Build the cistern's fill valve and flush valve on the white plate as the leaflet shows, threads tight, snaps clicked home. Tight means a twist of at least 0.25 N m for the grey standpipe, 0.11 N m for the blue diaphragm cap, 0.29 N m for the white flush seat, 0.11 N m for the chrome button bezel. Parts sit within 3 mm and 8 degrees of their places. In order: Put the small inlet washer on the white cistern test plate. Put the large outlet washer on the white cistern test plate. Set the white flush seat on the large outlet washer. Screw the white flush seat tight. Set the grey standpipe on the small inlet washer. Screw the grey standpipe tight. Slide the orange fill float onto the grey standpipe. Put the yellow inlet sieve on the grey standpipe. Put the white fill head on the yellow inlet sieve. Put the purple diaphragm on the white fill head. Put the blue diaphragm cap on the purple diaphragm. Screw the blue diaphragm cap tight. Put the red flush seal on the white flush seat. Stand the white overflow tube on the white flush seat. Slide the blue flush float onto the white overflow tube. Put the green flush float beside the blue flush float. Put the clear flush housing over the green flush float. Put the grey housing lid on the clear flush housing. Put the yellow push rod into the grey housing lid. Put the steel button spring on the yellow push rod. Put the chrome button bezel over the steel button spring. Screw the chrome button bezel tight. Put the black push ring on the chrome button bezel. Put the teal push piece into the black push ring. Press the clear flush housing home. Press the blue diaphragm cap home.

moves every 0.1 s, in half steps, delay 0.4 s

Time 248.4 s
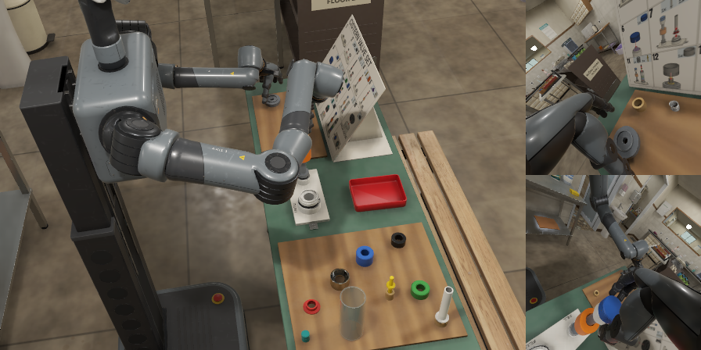C545 R507768568503600500439501579052t517512624i527581625m506582625r487540567e491718468 L484814668500600499460499408096t517513622i529394623m506393624r487459567e385761629

hold
hold
R500500500m500499500
R500500500499502498500t500506500i499494500m500493500
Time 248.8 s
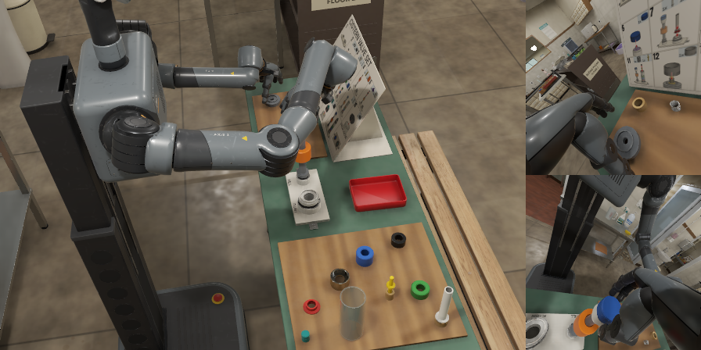C545 R507768569501600502406500535052t517512624i527581625m506582625r487540567e492717484 L484814669500600499460499408096t517513622i529394623m506393624r487459567e385761629

R500500500499504498500t500512500i499489500m500488500
R500500497500504500500t500512500i499488500m500488500
R500500497500506500500t500509500i499494500m500494500
R502500499500508500500t501504499i500497499m500497498
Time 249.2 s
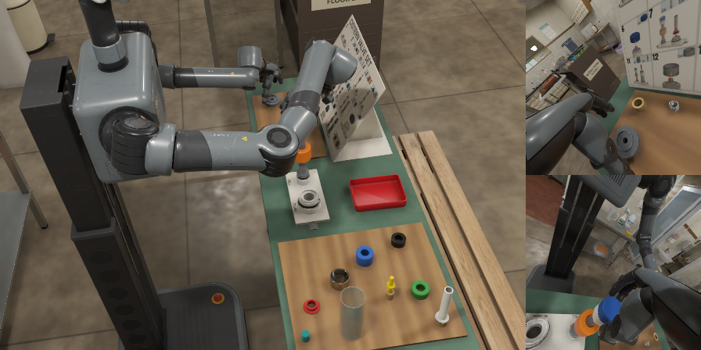C545 R507768568501600501406501535052t517512624i527581625m506581625r487540567e492717484 L484814668500600499460499408096t517513622i529394623m506393624r487459567e385761629

R502500499500510500500t502514497i499493498m500493497r500500497
R502500499500516500500t503523494i499488497m500488495
R500498497500526500500t503525493i499487497m500487495r500500497e503496473
R500498497500542500500t503526493i499484497m500485496r500500497
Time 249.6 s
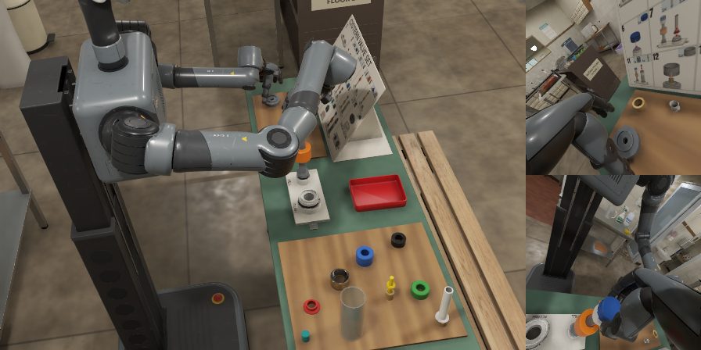C545 R507768568502600501408501538038t516519624i526574625m506573626r487540567e492717483 L484814668500600499460499408096t517513622i529394623m506393624r487459567e385761629

R500498500500560500500m500485495r500500497
R499498498502578499500r500500497
R500500497500588497500r500500497
R502500499500592500500
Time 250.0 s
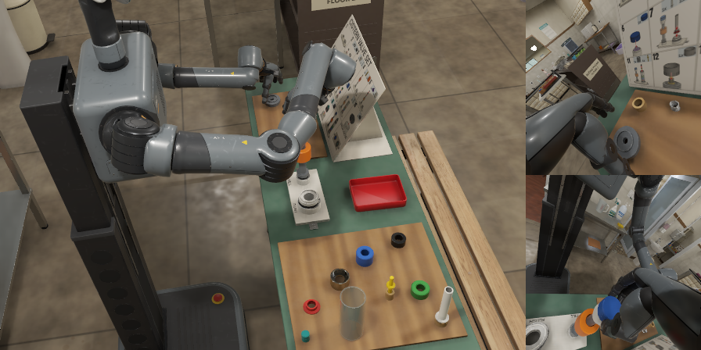C545 R507768568502600500413501549036t517521623i526574625m506573625r487540564e492717479 L484814669500600499460499408096t517513622i529394623m506393624r487459567e385761629

R502500499500594500500i499485496r500501497
R502500499500596497500
R499502498500594497500
R499502498502594499500m500486496r500501499
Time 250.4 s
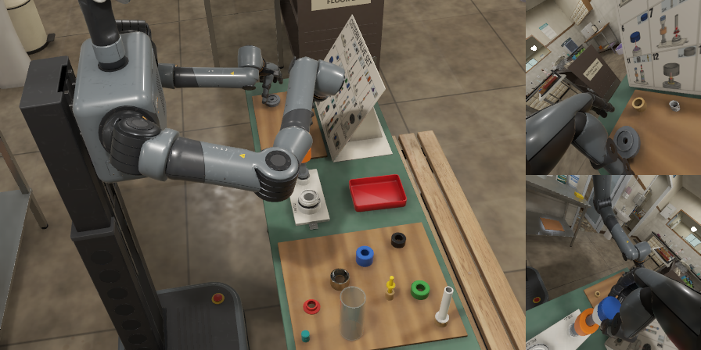C545 R507768568503600499451502587035t517521624i526573625m506572625r487540560e491718465 L484814668500600499460499408096t517513622i529394623m506393624r487459567e385761629

R500500500502594499500
R500500500499596498500
R502502499499596498500
R500502500499596498500e503526564
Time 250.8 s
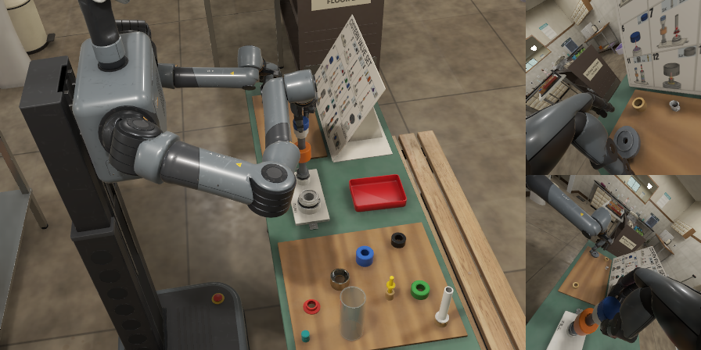C545 R508768568502600497518502598035t517520624i526573625m506572625r487541557e489718456 L484814668500600499460499408096t517513622i529394623m506393624r487459567e385761629

R500500500499588498500
R502500499499556498500
hold
R500500500497504500500
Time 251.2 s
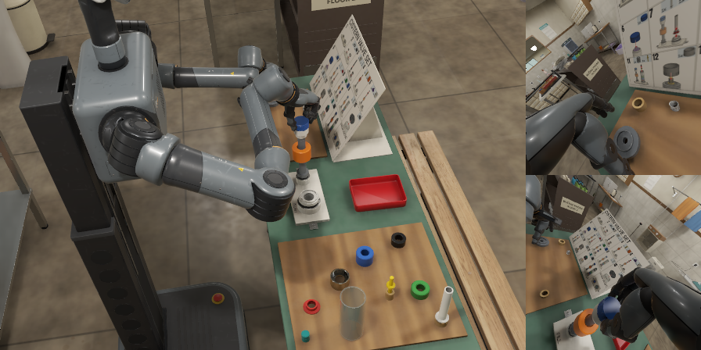C545 R508768568500600497583502556035t517520624i526573625m506572625r487542557e488728465 L484814668500600499460499408096t517513622i529394623m506393624r487459567e385761629

hold
L498500501
L498500501
hold
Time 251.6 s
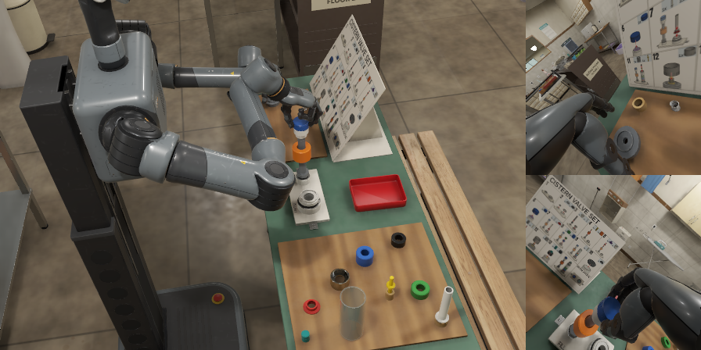C545 R508768568499600498597501525035t516520624i526572625m506571625r487542557e488730471 L484814669500600499460499408096t517513622i529394623m506393624r487459567e385761629

R500500500500498500500t501514498i499493499m500493498
R500500500500494500500t500499500i500499500m500499500
R500500500500486500500i500501500m500501500
R500500500500474500500t500499500i500502500m500502500
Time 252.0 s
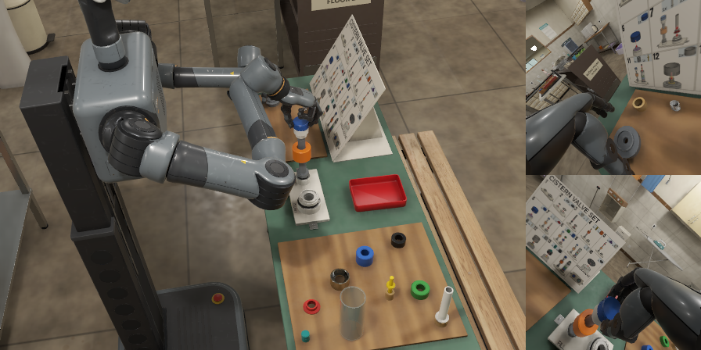C545 R508768568499600497597501525035t516520624i526572625m506572625r487542557e488730472 L484814669500600499460499408096t517513622i529394623m506393624r487459567e385761629

R500500500500450500500t500499500i500502500m500502500
R502502499500420500500t500498500i500503500m500503500e500476437 L502500499
R500502497501402502500t500493500i501507500m500508500r500499504
R502500496501396502500t500495500r500498506
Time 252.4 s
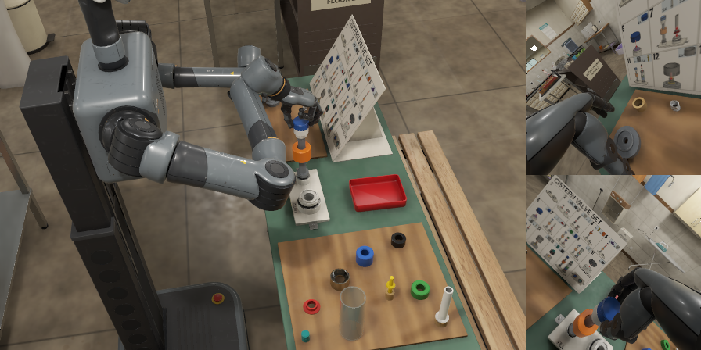C545 R508768568499600496595502532039t516517624i526574625m506573625r487542557e488729469 L484814669500600499460499408096t517513622i529394623m506393624r487459567e385761629

R502498499501396502500m500505499r500498506
R503496500502402503500i500501500r500499506
R503498500502406503500 L498500501
R503498500501406502500r500500503
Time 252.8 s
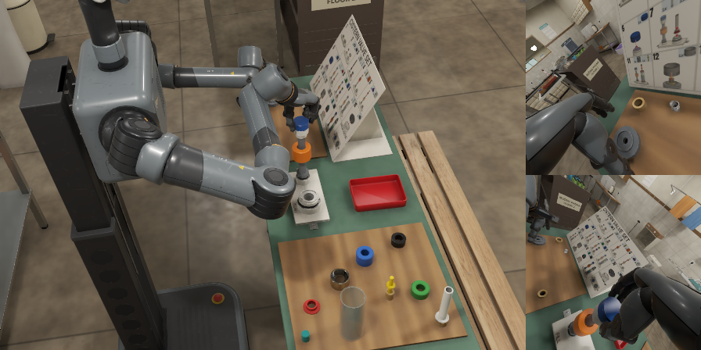C545 R508769568501600496560503580048t516514624i526579625m506578625r487541559e488723457 L484814668500600499460499408096t517513622i529394623m506393624r487459567e385761629

R500498500501404502500t500501500
R498496501500400503500
R497496502500396503500
R497498502500394503500
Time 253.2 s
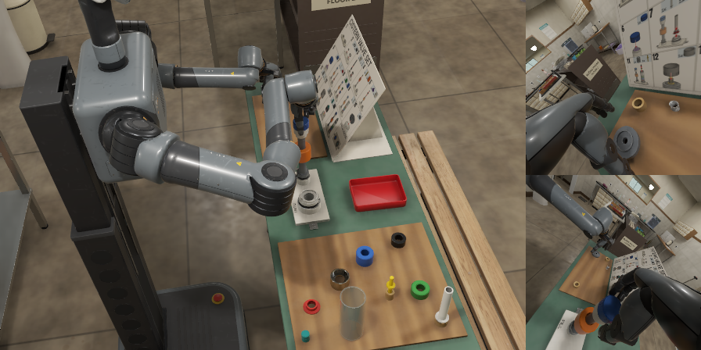C545 R508769568503600497491503600053t516512624i527581625m506581624r487540566e490715458 L484814668500600499460499408096t517513622i529394623m506393624r487459567e385761629

R497500502498400504500
R497498502498436504500
hold
hold
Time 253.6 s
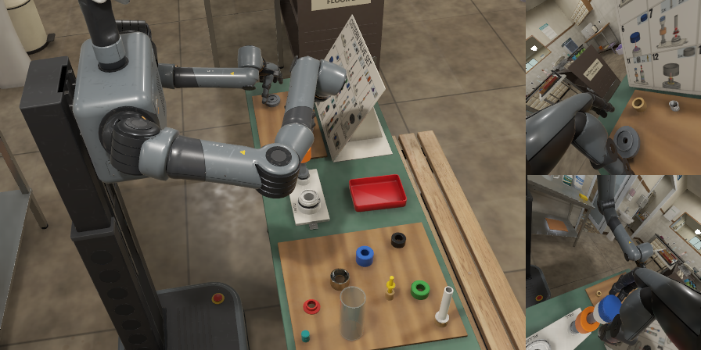C545 R508768568503600500433502574052t516512624i527581625m506582624r487540566e492716470 L484814668500600499460499408096t517513622i529394623m506393624r487459567e385761629

R499498496500500500500
Rt500502500i500497500m500497500
R500500500500502500500t500508500i499492500m500492500
R500500500500504500500t500511500i499488500m500488500
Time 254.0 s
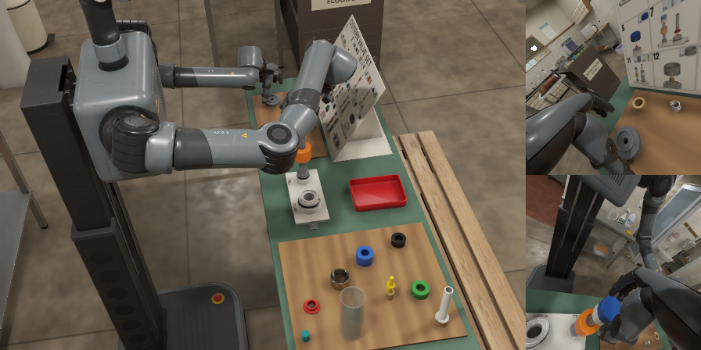C545 R507768568501600500406501535052t516512624i527581625m506582624r487540566e492715484 L484814669500600499460499408096t517513622i529394623m506393624r487459567e385761629

R502498499500504500500t500511500i499490500m500489500
R500498497500506500500t501504499i500498499m500499499
R502500499500508500500t502513497i500494498m500496498r500501498
R502500499500510500500t503523494i499489497m500491496r500500497e502494489
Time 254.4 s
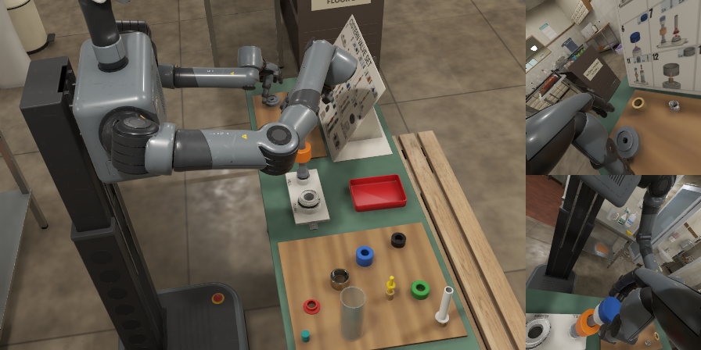C545 R507768568501600501407501536047t516514624i526578625m506579624r487540566e492715484 L484814668500600499460499408096t517513622i529394623m506393624r487459567e385761629

R502498499500516500500t503523493i499488497m500489496
R500498500500526500500t502525493i499484497m500486496r500500497
R499498498500544500500r500500497
R500498497499560498500
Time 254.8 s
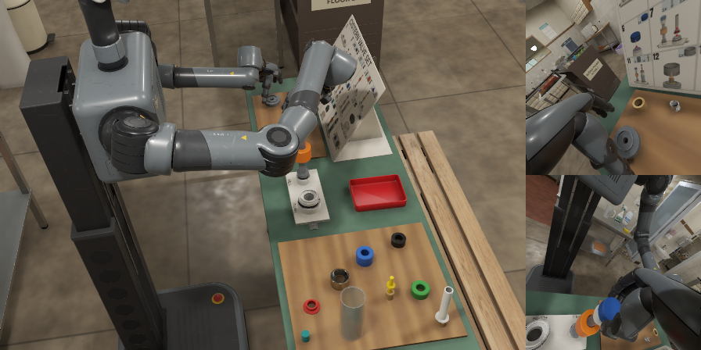C545 R507768568501600500409501540036t517521623i526574625m506574624r487540565e492715482 L484814668500600499460499408096t517513622i529394623m506393624r487459567e385761629

R502498499499576498500r500500497e496492425
R503498498502588499500
R503498498502594499500
R502498496500594500500r500501498
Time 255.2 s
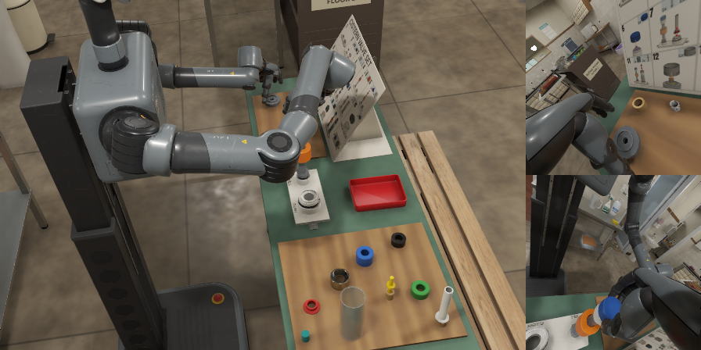C545 R507768568501600500418501558035t516522623i526573625m506573624r487540562e492716476 L484814669500600499460499408096t517513622i529394623m506393624r487459567e385761629

R502498496500592500500
R500500497500592497500
R500500497500592497500t504524493r500501499
R500500497500594500500
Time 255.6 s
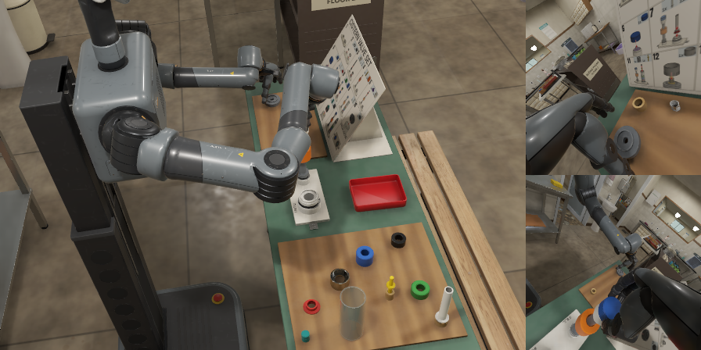C545 R507768568501600498475502597035t516522623i526573625m506573624r487540559e490713458 L484814669500600499460499408096t517513622i529394623m506393624r487459567e385761629

R500500497499596498500
R502500499499596498500
R502500499499596498500
R502500499499592498500
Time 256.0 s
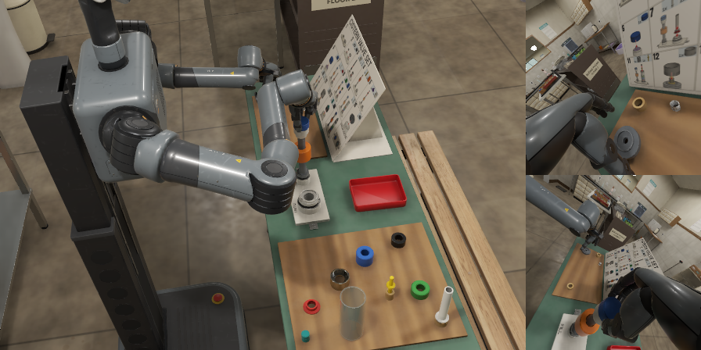C545 R508768568500600498542502591035t516522623i526573625m506573624r487542557e489718456 L484814669500600499460499408096t517513622i529394623m506393624r487459567e385761629

R502500499498560497500
hold
hold
R499500498500500500500
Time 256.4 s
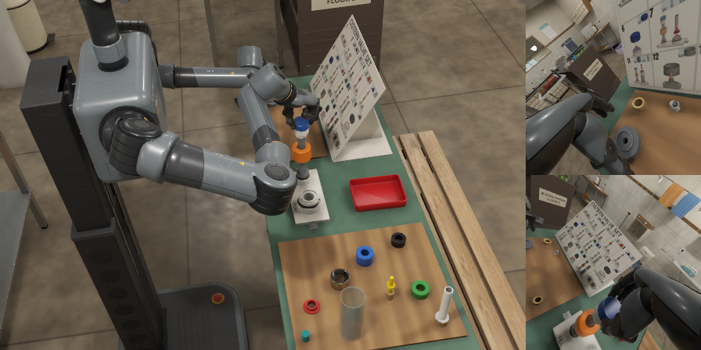C545 R508768568498600499591502542035t517522623i526573625m506573624r487542557e489726468 L484814669500600499460499408096t517513622i529394623m506393624r487459567e385761629

hold
Rt501520495i499489497m500491497r500501499
R500500500500496500500t500508499i500496499m500496499
R500500500500490500500t500499500i500501500m500501500r500499500
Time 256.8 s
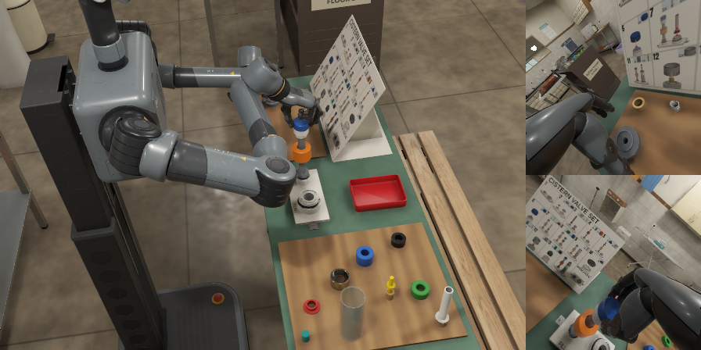C545 R508768568499600499597501525035t517521623i526572625m506572624r487542557e489726471 L484814669500600499460499408096t517513622i529394623m506393624r487459567e385761629

R500500500500480500500t500499500i500501500m500501500r500499501
R500500500500466500500t500499500i500502500m500502500e502484472
R499500498500438500500t500498500i500502500m500502500
R500500497500410500500t500495500i500505500m500505500r500500501 L498500501
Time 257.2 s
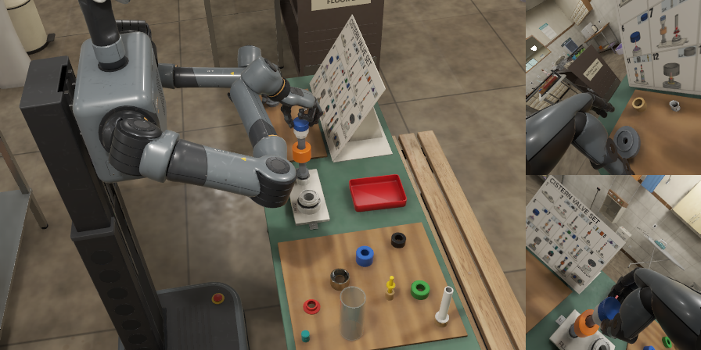C545 R508768568499600499596502528037t517520623i526573625m506573625r486543556e489726470 L484814668500600499460499408096t517513622i529394623m506393624r487459567e385761629

R502500496501398502500t500492500i501507500m500508500r500499505e496464439
R502498499503394500500t500494500i500505500m500505500r500499505
R500498500503400500500t500498500r500499506e506444477
R501498502503408500500r500499505
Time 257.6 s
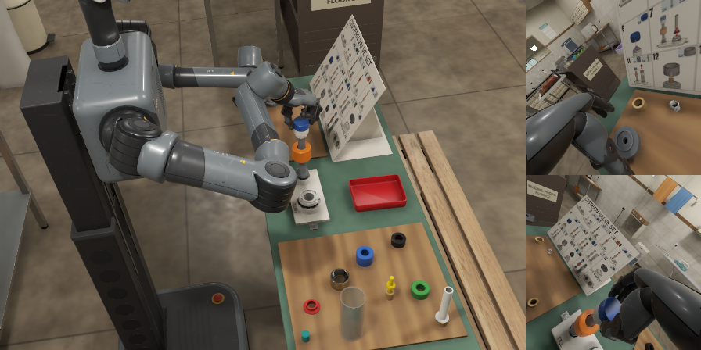C545 R508768568499600497581502558041t517518623i526575625m506575625r487542557e489724464 L484814669500600499460499408096t517513622i529394623m506393624r487459567e385761629

R503498500501412502500
R503496500501412502500 L500500500
R500496500501410502500r500500501 L502500499
R498498501501404502500
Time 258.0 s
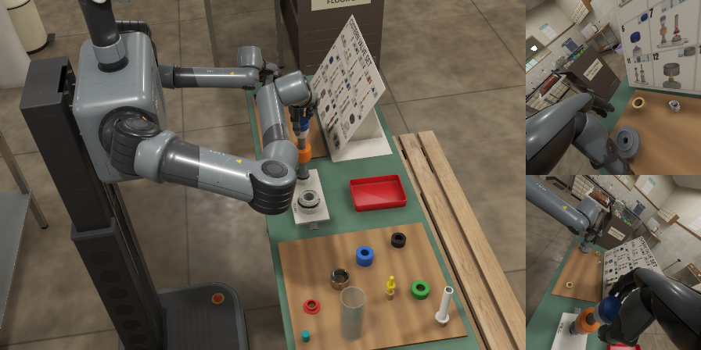C545 R508769568501600498519502598053t517512623i527581625m506581625r487541563e489714455 L484814668500600499460499408096t517513622i529394623m506393624r487459567e385761629

R498500501500398503500
R498498504498394501500 L500500500
R498498504500402500500e502496604
R497498502501440502500
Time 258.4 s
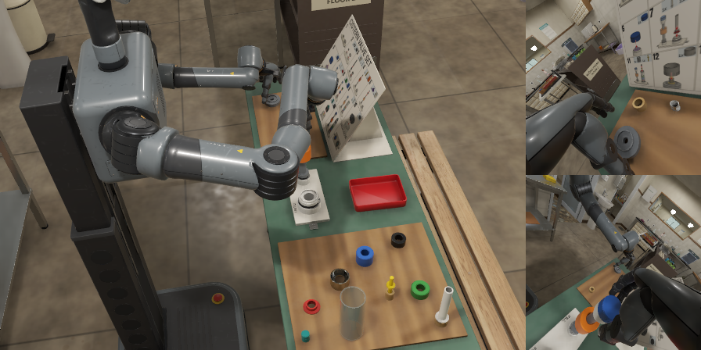C545 R508768567502600500447501585052t517512623i527581625m506581625r487540566e492712465 L484814668500600499460499408096t517513622i529394623m506393624r487459567e385761629

hold
R498500497498496501500
hold
hold
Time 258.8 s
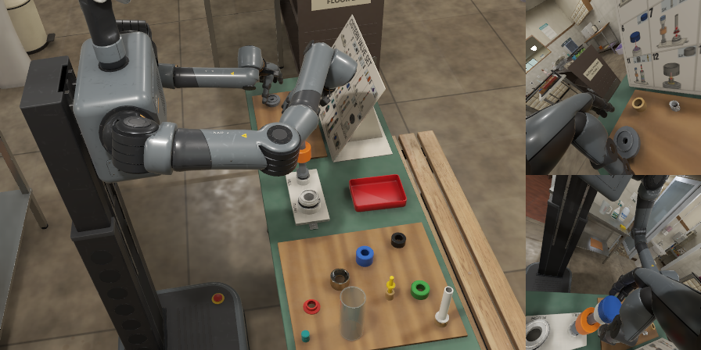C545 R508768568502600502408501539052t517512623i527581625m506581625r487540566e493713480 L484814669500600499460499408096t517513622i529394623m506393624r487459567e385761629

R498500501499502498500t500504500i500497500m500497500
R498500501499504498500t500509500i499491500m500491500
R499500498500506500500t500512500i499488500m500488500
R500500497500506500500t500501500i500499500m500499500
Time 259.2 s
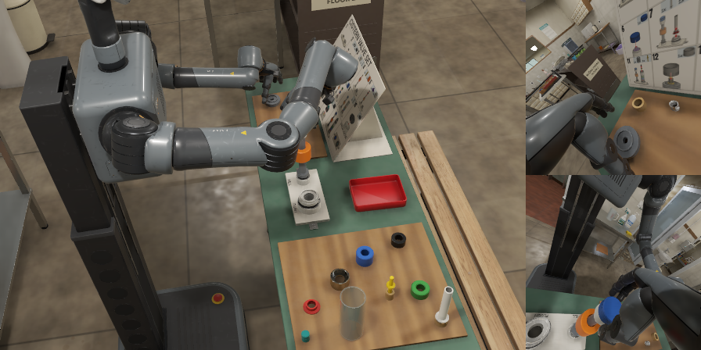C545 R507768567501600501406500535052t517512623i527581625m506581625r487540566e492713484 L484814668500600499460499408096t517513622i529394623m506393624r487459567e385761629

R502500499500506500500t501507499i500498499m500498499r500500499
R500502500500510500500t502517496i499493498m500494497r500500497
R500500500500518500500t502525493i499487497m500488496
R500498500500526500500t502524494r500500497
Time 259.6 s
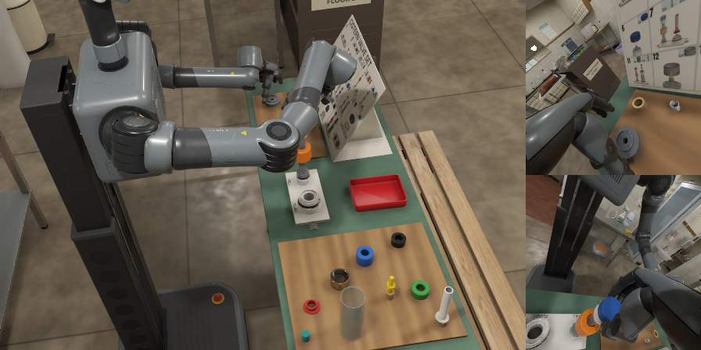C545 R507768568501600501407501538038t516519624i526574625m506573625r487540566e493713483 L484814669500600499460499408096t517513622i529394623m506393624r487459567e385761629

R497498500500542500500t502524494i499486498m500487497r500500497
R497498500500560500500i499486497r500500497e500492437
R497498500502576499500r500500497
R497500500502586499500m500488496r500500497
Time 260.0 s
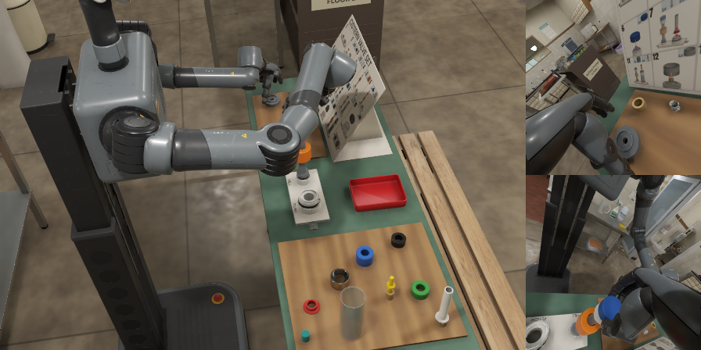C545 R508768568502600500412501547036t517522623i526574624m506574624r487540564e493713480 L484814669500600499460499408096t517513622i529394623m506393624r487459567e385761629

R499500498502590499500
R499500498500588500500
R497500500500586500500t503525493r500501498e487514458
R497500500502588499500e485548472
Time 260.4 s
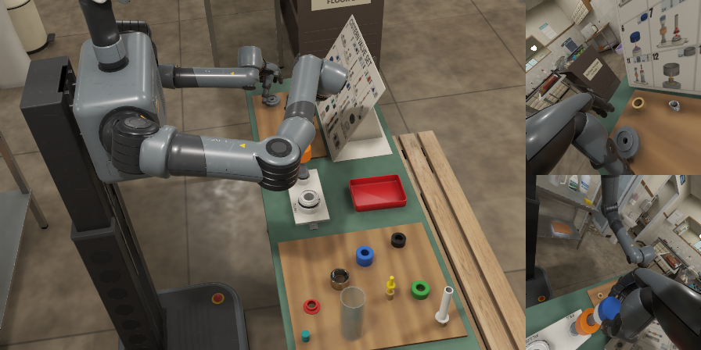C545 R507768568502600499444502583035t516521623i526573624m506573624r487540560e493712469 L484814668500600499460499408096t517513622i529394623m506393624r487459567e385761629

R497500500500592497500
R498500501500594497500r500502499
R500500503500594497500
R500500503499596498500
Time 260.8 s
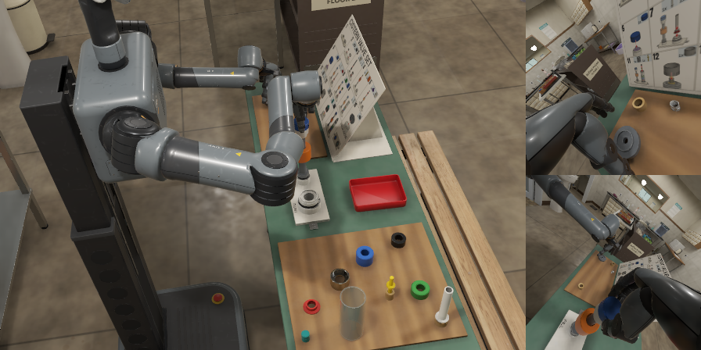C545 R507768568501600498514502599035t516521623i526573624m506573624r487541557e489713455 L484814669500600499460499408096t517513622i529394623m506393624r487459567e385761629

R501500504499596498500
R501500504498594497500
R501500504498566497500 L498500501
R501500504499530498500e502502530
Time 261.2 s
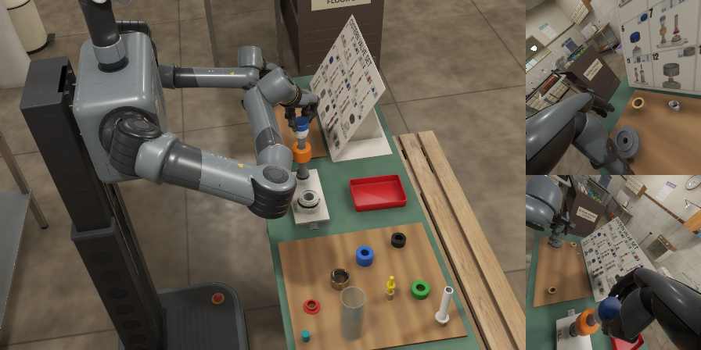C545 R507768568500600498574502567035t516521623i526574624m506573624r486543556e489722460 L484814668500600499460499408096t517513622i529394623m506393624r487459567e385761629

hold
R502500499t505525493
Rt505522495i499488498m500489497
R502500499499498498500t502510498i500495499m500495499
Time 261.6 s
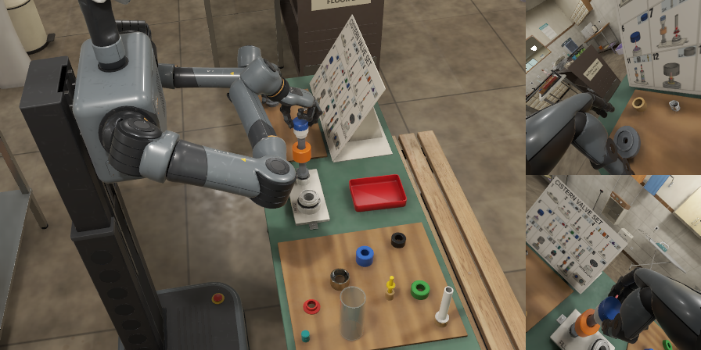C545 R507769569499600498597501525035t515521623i526573624m506573624r486543556e489727472 L484814669500600499460499408096t517513622i529394623m506393624r487459567e385761629

R500500500499494498500t499500500i500501500m500501500
R500500500500482500500t498499500
R502500499500470500500t499499500i500501500m500502500 L502500499
R502500499500444500500t499498500i500502500m500502500
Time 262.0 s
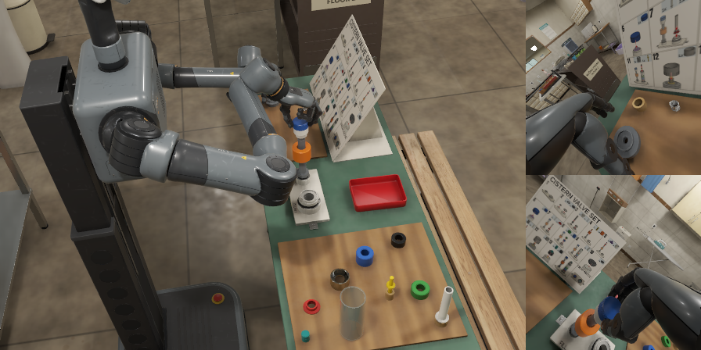C545 R507769568499600498597501525035t517521623i526574625m506573624r486543556e489726472 L484814668500600499460499408096t517513622i529394623m506393624r487459567e385761629

R500500497500416500500t500497500i500504500m500504500
R500500497500400500500t500492500i501507500m500506500r500498504e498460435
R500500497501394502500t501494500i500504500r500499505
R500498497501398502500r500500506
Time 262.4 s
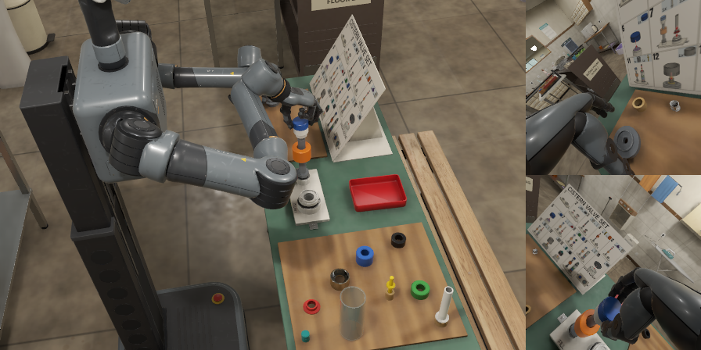C545 R508769569500600497591501542040t515519623i526575625m506575624r486543556e489726469 L484814668500600499460499408096t517513622i529394623m506393624r487459567e385761629

R502498499501406502500t501499500r500499506e509442491
R504498499500412503500t501500500r500499505
R506498501500412503500
R501498502501410502500
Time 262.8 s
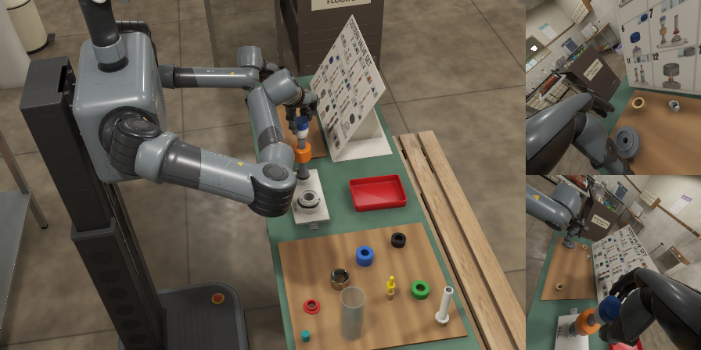C545 R507769568502600497531502595052t516512623i527581625m506581625r487542561e489716456 L484814668500600499460499408096t517513622i529394623m506393624r487459567e385761629

R501498502501404502500r500500501
R500498500500398503500
R500498503498394504500
R498498504498398504500
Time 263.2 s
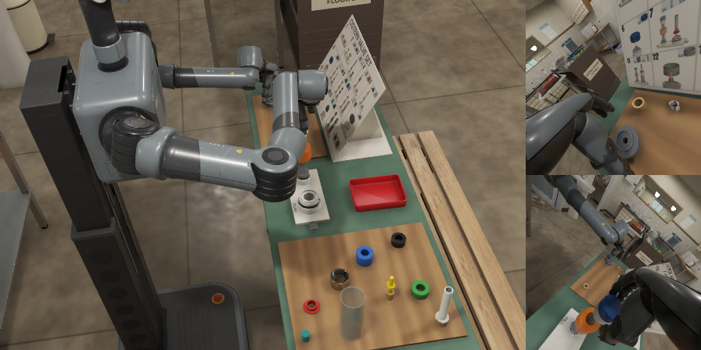C545 R508769568503600499466502594052t517512623i527581625m506581625r487541566e492710461 L484814668500600499460499408096t517513622i529394623m506393624r487459567e385761629

R496498505500432503500
L498500501
R499500496 L500498497
R498500494
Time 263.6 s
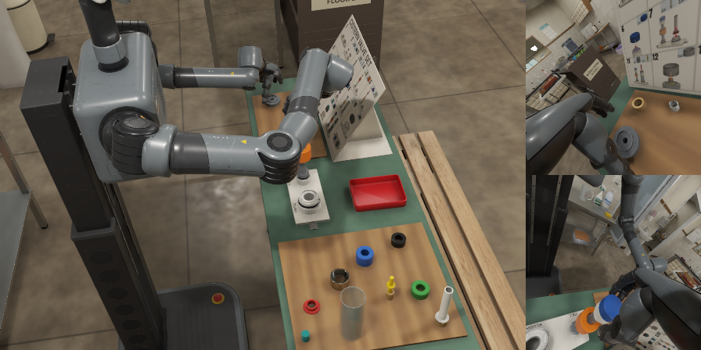C545 R508769568502600501411501546052t517512623i527581625m506581625r487541567e493713481 L484814668500600499460499408096t517513622i529394623m506393624r487459567e385761629

Rt500503500i500498500m500498500
Rt500508500i499492500m500492500
R498502501500502500500t500512500i499488500m500488500
R500500500500504500500t500511500i499489500m500489500
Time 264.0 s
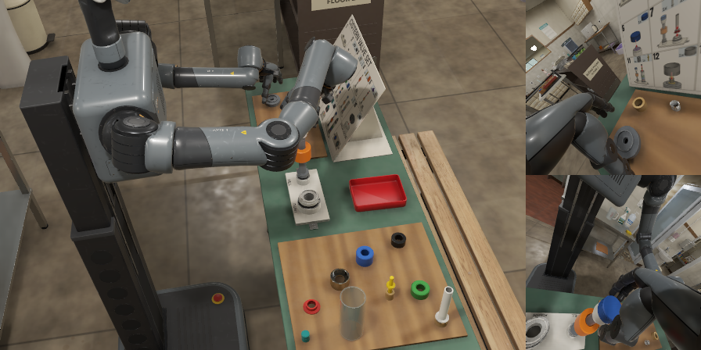C545 R507768568501600501406501535052t517512623i527581625m506581625r487541567e492713484 L484814668500600499460499408096t517513622i529394623m506393624r487459567e385761629

R502500496499506498500t500502500i500500499m500500499 L499498498
R505500497499508498500t501511498i500497499m500497498r500500497
R503500498500510500500t502521494i499492497m500492496e502492489
R502500499500516500500t503522494i499489498m500489496r500500497
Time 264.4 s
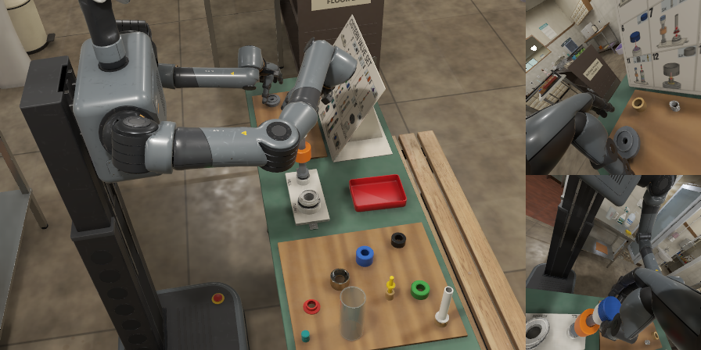C545 R507769568501600501407501537037t517519624i526573625m506573625r487541567e492713484 L484814669500600499460499408096t517513622i529394623m506393624r487459567e386761629

R502500499500526500500t503524494i499485497m500485496r500500497
R500500497500542500500t503523494r500500497
R500500497500556500500
R502500496500566500500r500500497
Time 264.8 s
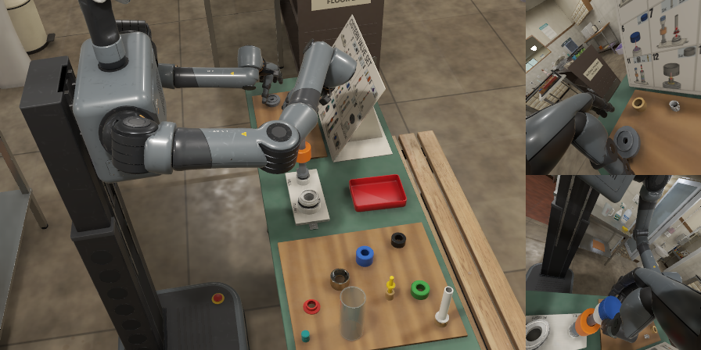C545 R507769568502600500409501542036t516522623i526575624m506575624r487541564e493713482 L484814668500600499460499408096t517513622i529394623m506393624r487459567e385761629

R505500497500572500500e496482432
R505500497500574497500
R505500497500572497500r500501498
R504504495499560498500
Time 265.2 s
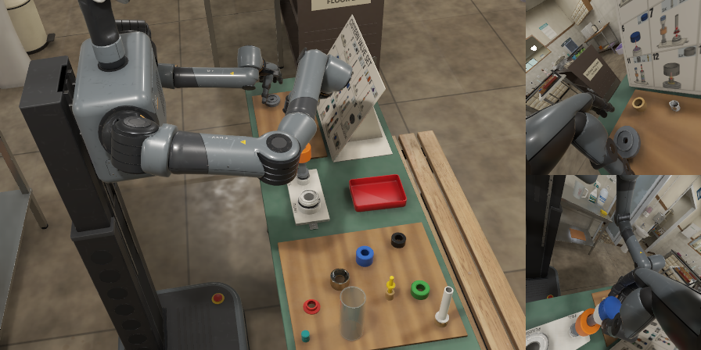C545 R507769568502600499433502574035t516522623i526573624m506574624r487541560e492713470 L484814668500600499460499408096t517513622i529394623m506393624r487459567e385761629

R502510496500548500500
R502514496500540500500r500501499
R504518495499540498500
R504518495497558500500
